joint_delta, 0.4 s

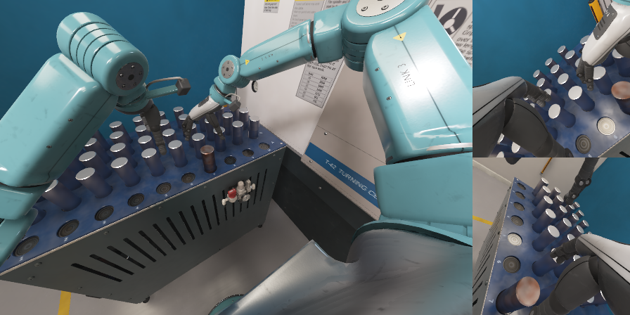R joints -49 147 37 87 -27 34 136, 550 -177 1104, 0 0 -100, 54 84 0, 96, tips 15 -12 123, 24 105 124, 6 106 125. L joints 84 -2 -55 89 35 -114 63, 506 -39 1182, 0 0 -100, -100 0 0, 96, tips 15 12 123, 21 -106 124, 4 -106 125. Torso joints 364. Camera 120 -42 1425, 62 -37 -69, -52 -86 0

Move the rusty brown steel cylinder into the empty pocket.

R532499488521501495507500i499500500 L518497504507508485506500 T480
